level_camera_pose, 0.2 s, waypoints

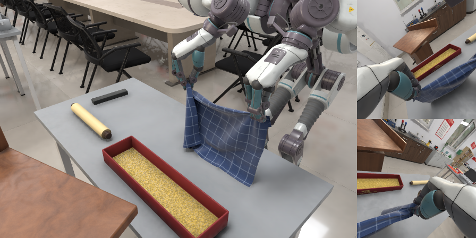R 23 380 790, 0 100 0, -100 0 7, 0, tips 20 52 153, 31 64 155, 5 61 155. L 190 362 581, 0 100 1, 78 -1 63, 0, tips 19 -49 154, 29 -63 155, 5 -60 154. Base. Camera 1363, -1 55 84, 100 2 0
R506595447500600500400500507000t500500500i500500500m500500500 L547591395500600501578499563000t500500500i500500500m500500500 B500500500

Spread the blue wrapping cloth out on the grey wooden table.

R502591446500600500401500510000t505529487i498480492m502490494 L544587394500600501578500563000t506468487i499521490m501508496
